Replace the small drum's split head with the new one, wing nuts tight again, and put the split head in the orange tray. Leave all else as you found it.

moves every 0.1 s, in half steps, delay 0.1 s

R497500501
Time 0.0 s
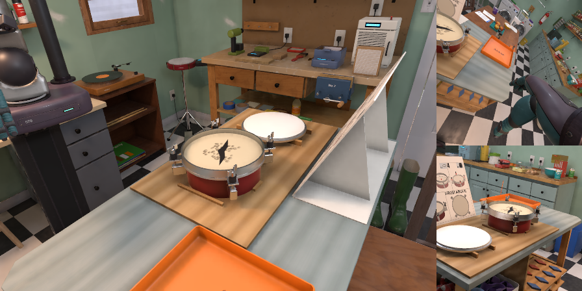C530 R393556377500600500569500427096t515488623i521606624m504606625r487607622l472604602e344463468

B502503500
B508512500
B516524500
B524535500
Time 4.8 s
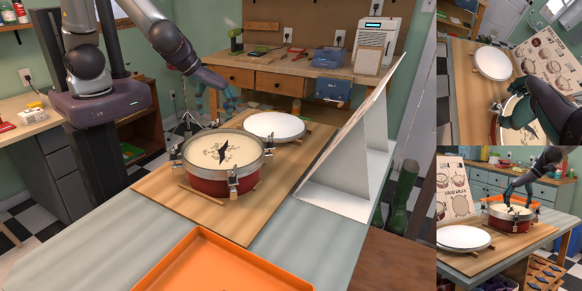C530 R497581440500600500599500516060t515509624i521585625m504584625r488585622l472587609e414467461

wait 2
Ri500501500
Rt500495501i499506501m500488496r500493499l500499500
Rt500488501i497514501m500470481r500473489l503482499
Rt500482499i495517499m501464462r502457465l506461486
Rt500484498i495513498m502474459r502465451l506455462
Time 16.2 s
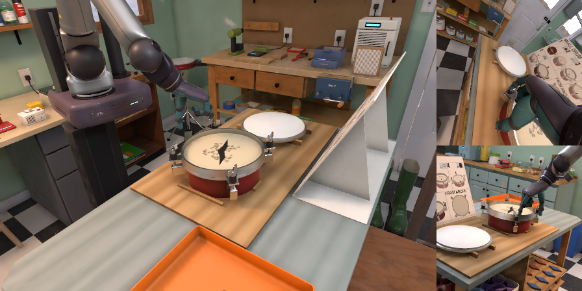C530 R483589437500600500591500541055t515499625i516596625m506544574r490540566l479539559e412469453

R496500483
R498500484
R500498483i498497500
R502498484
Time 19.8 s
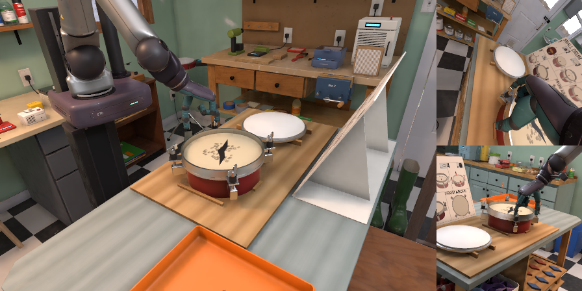C530 R487588438500600500591500540055t515499625i516595625m506544574r490540566l479539559e414469453

hold
Ri500495501
R490500503
R488500504i501494501
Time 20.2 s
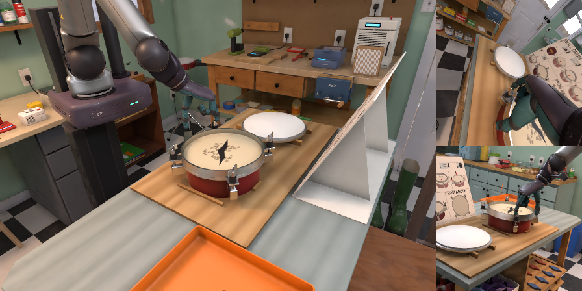C530 R487588438501600500591500540055t515499625i515595625m506544574r490540566l479539559e414469453

R483500506
R481500505
R480498503
R479498498i501494500
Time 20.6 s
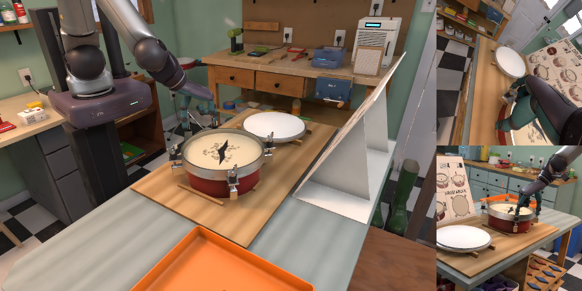C530 R486588439501600500591500540055t515499625i515595625m506544574r490540566l479539559e413469453

R481498494i500494500
R482500491
R484500487
R486500486
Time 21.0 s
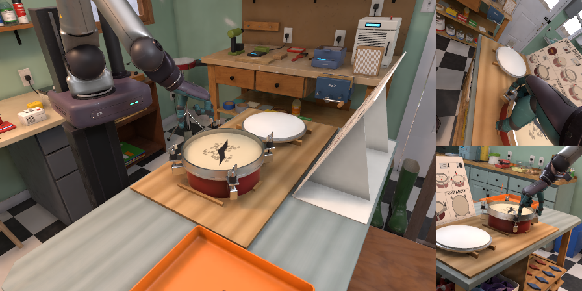C530 R484588438500600500591500541054t515499625i516593625m506544574r490540566l479539559e412469454

R489500485
R491500484i499497501
R494500483
R497498481
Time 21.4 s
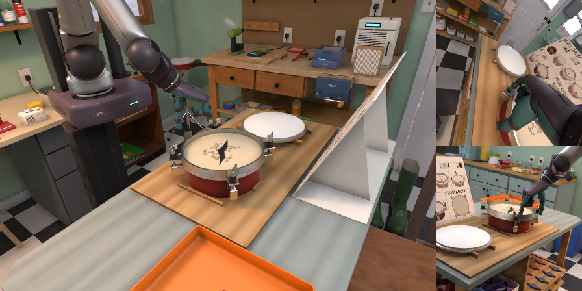C530 R482588436500600500591500541054t515499625i516592625m506544574r490540566l479539559e412469453

R499498482i498498500
R502498484i498499500
R504498484i498500500
R508500486i498501500
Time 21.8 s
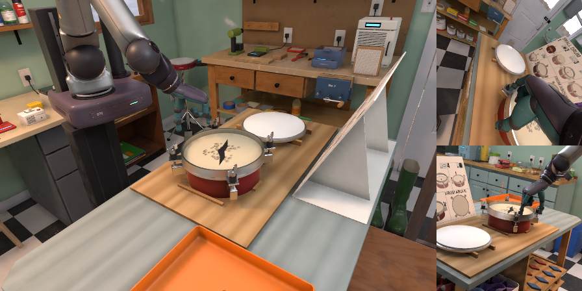C530 R482588434500600500591500541053t515499625i516591626m506544574r490540566l479539559e413469452

R510500487i498502499
R510500491i498503499
R511498494i498504499
R512498496i498505499
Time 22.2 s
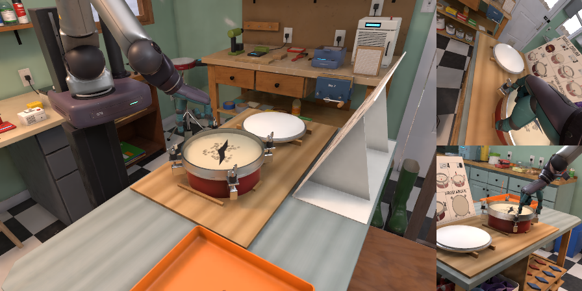C530 R484588432500600500591500541053t515499625i515590626m506544574r490540566l479539559e414470450

R513498501i499506499
R514500502i499506499
R513500505i499506499
R511498509i500507499
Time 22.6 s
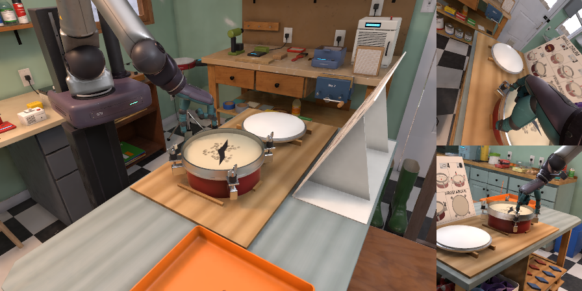C530 R486588431500600500591500541053t515499625i514592626m506544574r490540566l479539559e415470450

R508498512
R505498515
R504498517
R501498518i501505499
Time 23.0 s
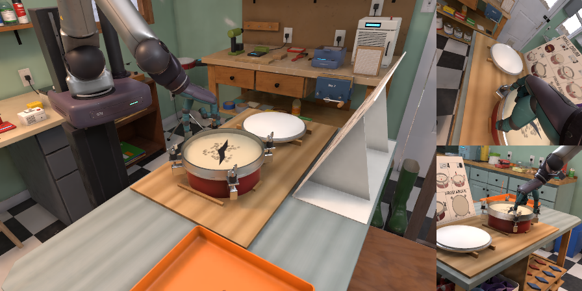C530 R488588432500600500591500541055t515499625i514594626m506544574r490540566l479539559e416471450

R500498517
R497498518i502504499
R493498519i502503499
R491498518
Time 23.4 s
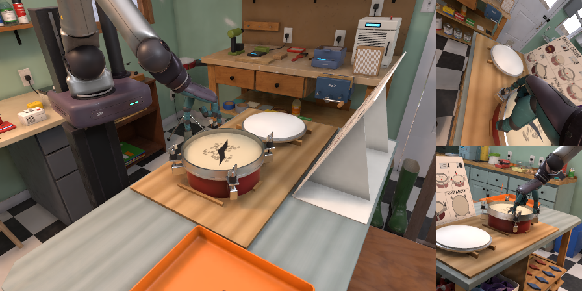C530 R489588435500600500592500540056t515499625i514596625m506544574r490540566l479539559e415470451

R489500517i503501500
R488500514i503499500
R486500514
R484500513i502497501
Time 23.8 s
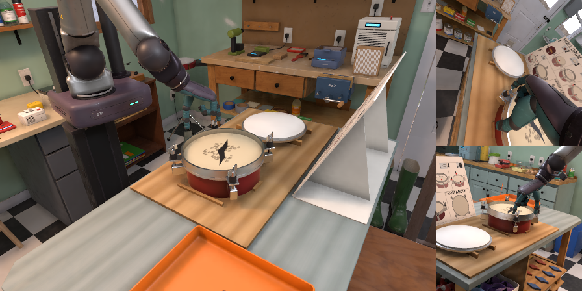C530 R488588437500600499592500540057t515499625i515598624m506544574r490540566l479539559e415469452

R483498510i502496501
R483498506
R481498503i501495502
R481500499i501494502
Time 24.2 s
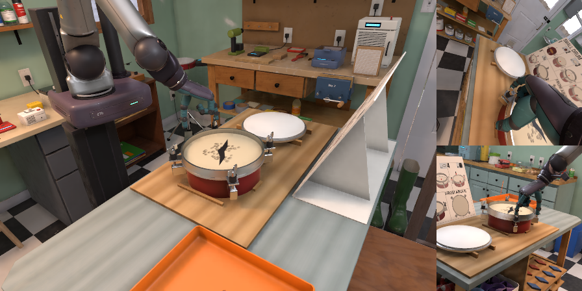C530 R486588439500600500592500540057t515499625i516598624m506544574r490540566l479539559e413469453

R480500496i500493502
R481500493i500493501
R485500490i500493501
R488498487i499493501
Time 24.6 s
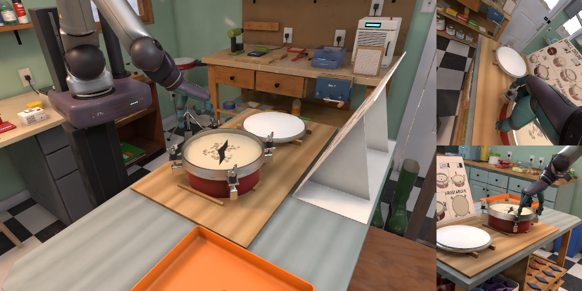C530 R483588438500600500591500541056t515499625i516596625m506544574r490540566l479539559e412468454

R491498485
R491498484i499495500
R494500483i499496500
R497500481
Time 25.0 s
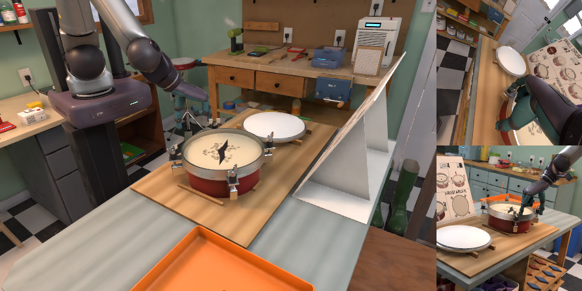C530 R482588437500600500591500541054t515499625i516593626m506544574r490540566l479539559e412469453

R500500483i498498500
R504498484
R506498485i498499500
R508498486i498500500
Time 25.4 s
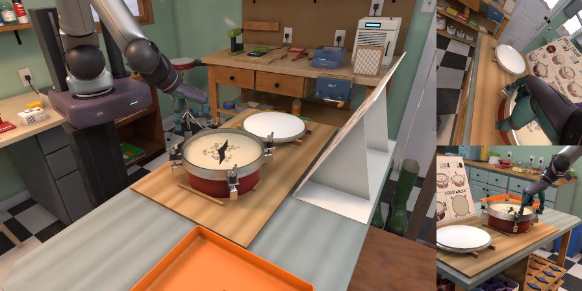C530 R482588434500600500591500541053t515499625i516591626m506544574r490540566l479539559e412469452

R509498489i498502499
R511498489i498503499
R512498492i498504499
R512498496i498505499
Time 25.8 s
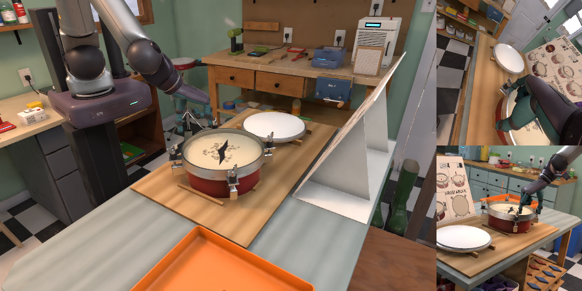C530 R484588432500600500591500541053t515499625i515590626m506544574r490540566l479539559e413470450

R513498501i498505499
R514498503i499505499
R513498505i499506499
R511498509
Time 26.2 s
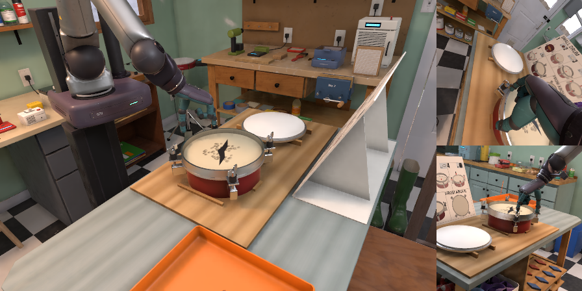C530 R486588431500600500591500541053t515499625i514591625m506544574r490540566l479539559e414470450

R510498513i500506499
R509498515i500506499
R506498517i501506499
R503498519
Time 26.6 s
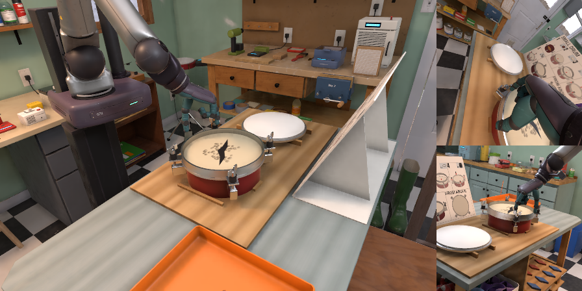C530 R488588432500600500591500541054t515499625i514593625m506544574r490540566l479539559e415470450

R499498519i501505500
R497498518
R494500519i502504500
R492500520i503502500
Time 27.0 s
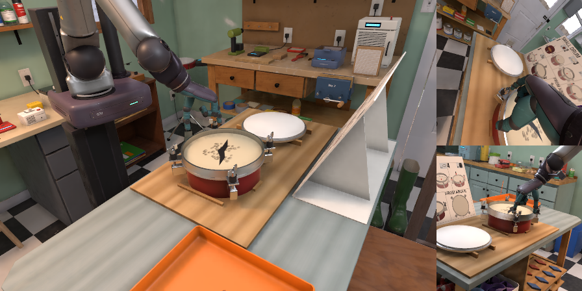C530 R489588435500600499592500540056t515499625i513597625m506544574r490540566l479539559e415470451

R490500520
R488500519i503500500
R485500516i502498500
R485500509i500497500
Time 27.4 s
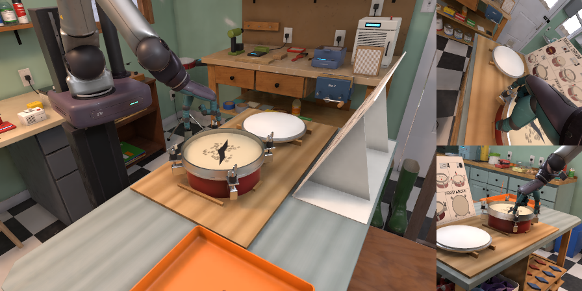C530 R488588437500600500592500540057t515499625i516598625m506544574r490540566l479539559e414469452

R484500507i499497500
R487498506
hold
hold
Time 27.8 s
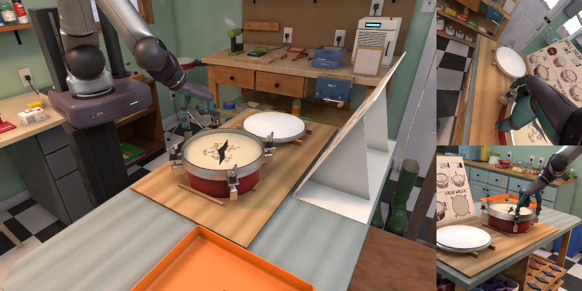C530 R486588439500600500591500541055t515499625i516595625m506544574r490540566l479539559e413469453

hold
hold
R516496504
R534490507
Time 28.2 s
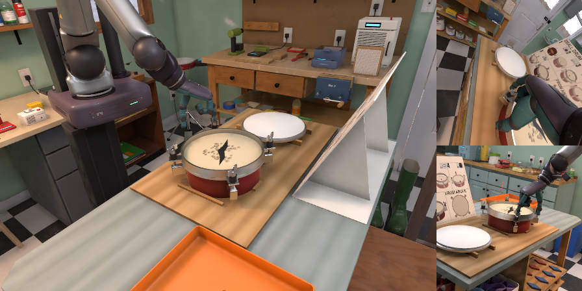C530 R485588439500600500591500541055t515499625i515595625m506544574r490540566l479539559e413469453

R549484507
R552480506
R542482502
R532484502
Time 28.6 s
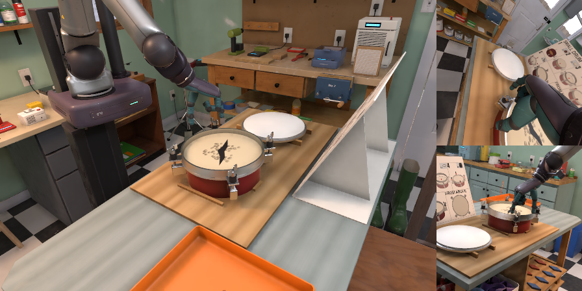C530 R492586440500600500591500541055t515499625i515595625m506544574r490540566l479539559e416469453

R516490502
hold
hold
hold
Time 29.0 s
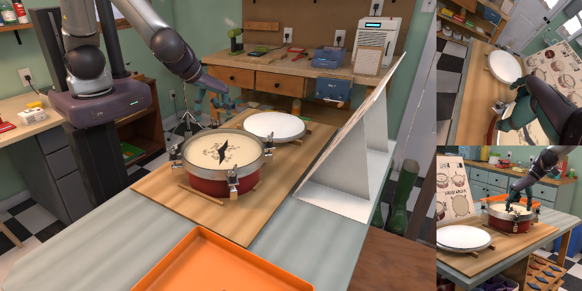C530 R496584440500600500591500541055t515499625i515595625m506544574r490540566l479539559e417470453

R498498499m500500501
Rt500497500i502503501m500501512
Rt500493500i505508500m499512533
Rt500491499i507509499m499541547
Rt500492498i506507498m500555536
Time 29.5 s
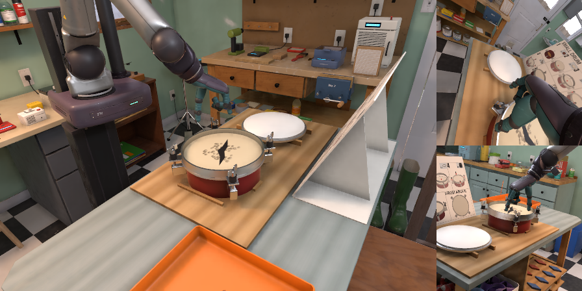C530 R497584440500600500591500541066t515494625i519601625m505548599r490540566l479539559e417470453

Rm501544518
Rm501527502
hold
hold
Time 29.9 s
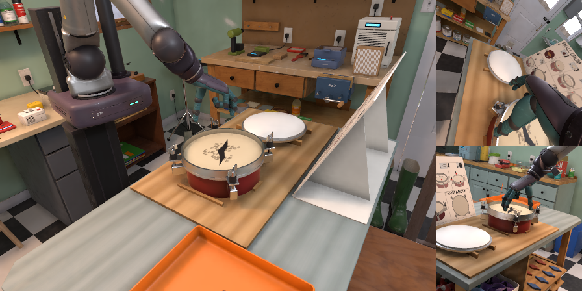C530 R497584440500600500591500541096t515488623i523606624m506603626r490540566l479539559e417470453

hold
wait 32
R497498501500488500500t500508502i500492502m500495500
R497496501500476500500t500514501i500486501m500489500
R498494499500468500500t500515501i500485501m500487500
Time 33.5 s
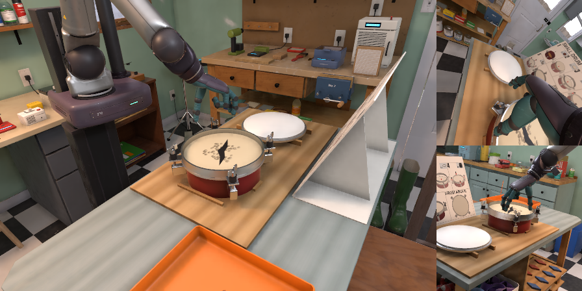C530 R497584440500600499590500544096t515492624i523601625m506603625r490540566l479539559e417470453

R498494499500466500500t500512500i500488500m500488500e516510487
R498494499500468500500t500506500i500494500m501489500
R497498501500474500500t500506500i500495500m501495500
R498504499502484501500m500495500
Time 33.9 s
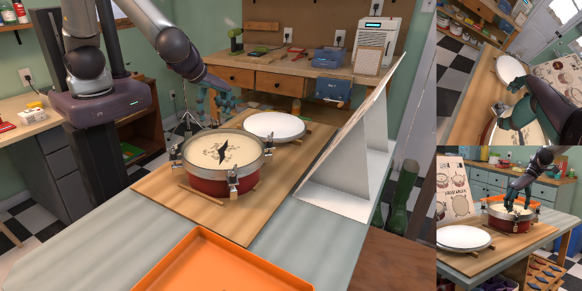C530 R497584440500600500580500560066t515506624i523587625m506587625r490540566l479539559e419471451

R498512499t500505500i500497500m500499500r500500499
R498516499t500504500i500495500m500496500r500499500
R497514501t500512500i500488500m500488500
R497512501t500511500i500488500m500488500
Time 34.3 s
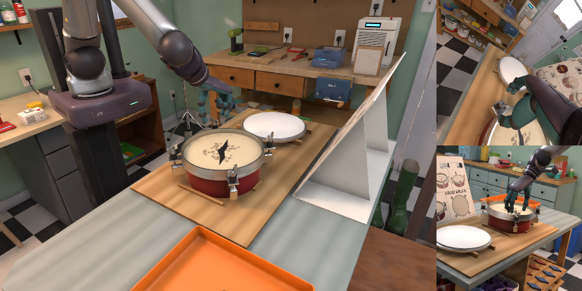C530 R497586440500600500577500564056t515512624i523581625m506584625r490540566l479539559e421473449

R497510501t500511500i500488500m500488500
R498508499t500508500i500495500m500495500r500501500
Rt500502500i500496500m500495500
Rt500503500
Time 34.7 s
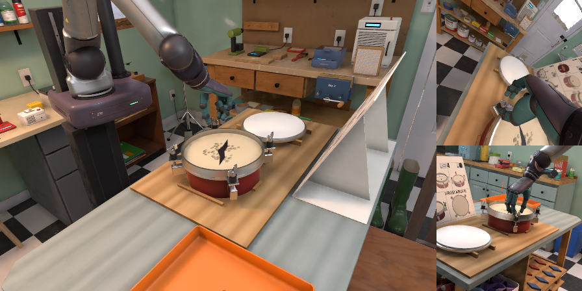C530 R497587440500600500577500564030t515525624i523569625m506570625r490540566l479539559e422474447

Rt500502499i500497499
R496498500t500504500i500496500m500496500
Rt500504500i500496500m500495500
Rm500495500
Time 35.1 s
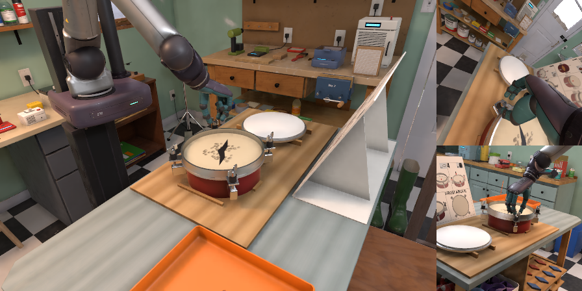C530 R497588440500600500577500564023t515527624i523565625m506566625r490540566l479539559e422474447

Rt500504500i500496500m500495500
Rt499504500i500496500m500495500
Ri500496500m500495500
Rt500504500i500496500m500495500
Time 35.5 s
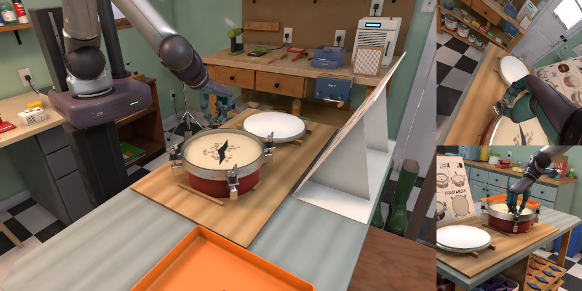C530 R497587440500600500577500564013t515532624i523560625m506560625r490540566l479539559e422474447

Rt500504500i500496500m500495500
Rt500504500i500495500m500495500
Rt500504500i500495500m500495500
Rt500504500i500495500m500496500
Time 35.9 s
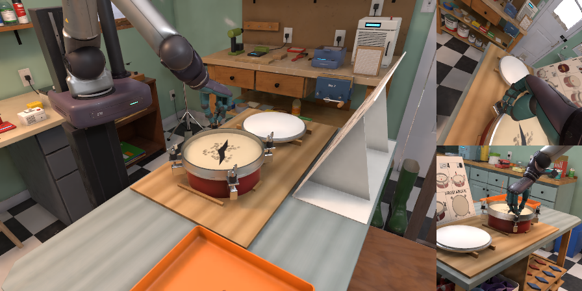C530 R497587440500600500577500564003t515536624i524555625m506554626r490540566l479539559e422474447

Rt500505500i500499500m500499500
R497496501t500503499i499498499m500497499
R497492501t501508497i499496498m499495497r500500498l500501499
R497488501t501512495i499493497m499492496r500500497l501500497
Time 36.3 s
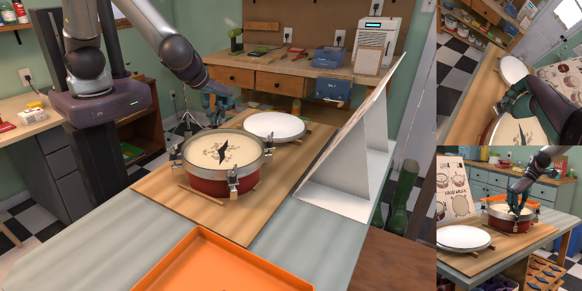C530 R497587440500600500577500564000t515538625i523554626m507553626r490540566l479539559e422473447

R496486500t501509497i499496499m499494497l501501497
R496484500t500509497i499496499m500494497r500500497
R496480500r500500497l501501498
R497476501l500500498
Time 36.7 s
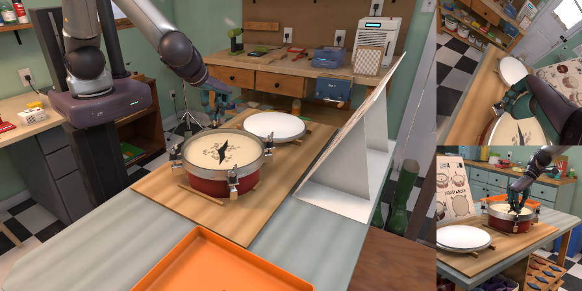C530 R497585440500600500577500564000t516539624i523552625m507552626r490540562l479540556e421473448

R497474501m499494497r500500497l500500498
R497480501
R497488501r500501497l500501498
Rt500510497i499496498l500501498
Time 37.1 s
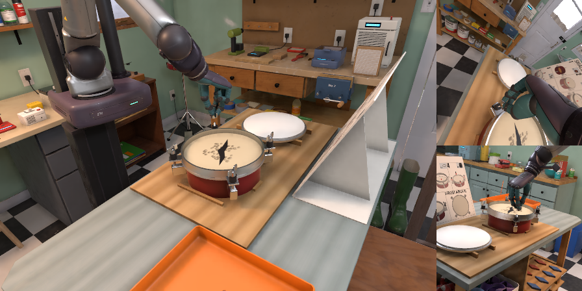C530 R497582440500600500577500564000t516539624i524552625m507552626r490540559l479540554e420472450

Rr500501498
Rm499493496l500501499
Rr499501499l500501499
R498500514t500511496i499495498r499501499
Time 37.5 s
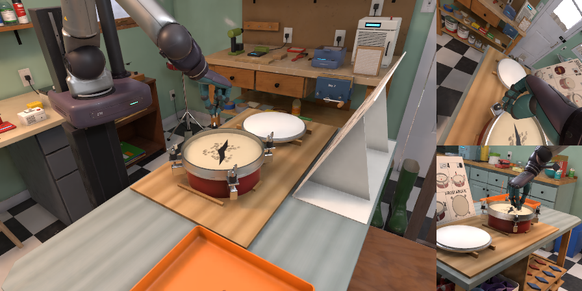C530 R497581440500600500577500564000t516539624i524552625m506552625r490541557l478541552e419471451

R500502539
R499506573r500501499
R498508601
R498522613
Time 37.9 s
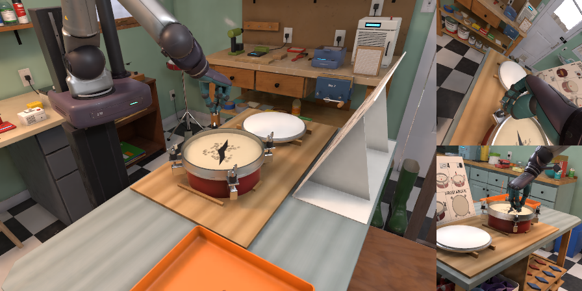C530 R497582447500600500577500564000t516539624i524552625m506551625r490543556l478542551e419471452

R498544611498502499500
R496572589
R495596554
R495602524t499512495m500493496e559548433
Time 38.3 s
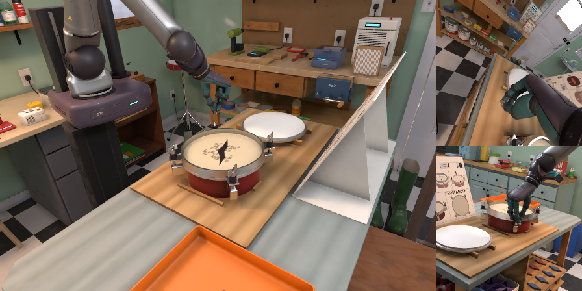C530 R497590465500600499578500563000t516539624i524552625m506551625r490543556l478542551e421470455

R496594505t499513495e553552427
R496576500e541548437
R497554501m499492496
R497536501
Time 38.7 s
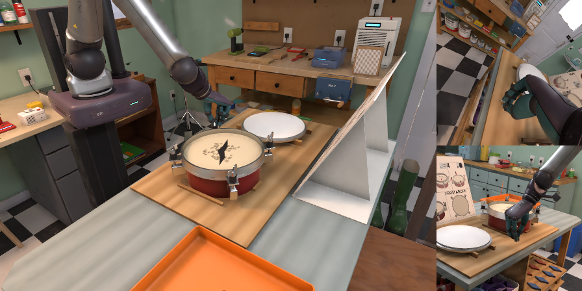C530 R497606466500600500578500563000t516540624i524552625m507552625r490543556l478542551e430478444

R499528502
R500520500
hold
hold
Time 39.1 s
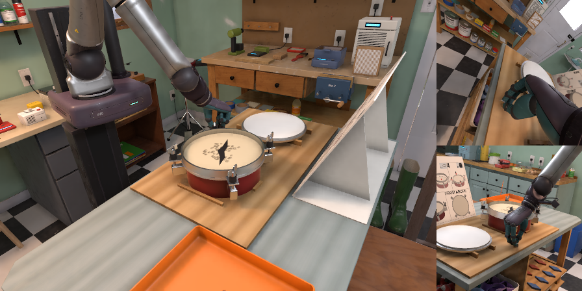C530 R497610466500600500578500563000t516540624i524552625m507552625r490543556l478542551e433483438

R497502501
hold
hold
R497498501
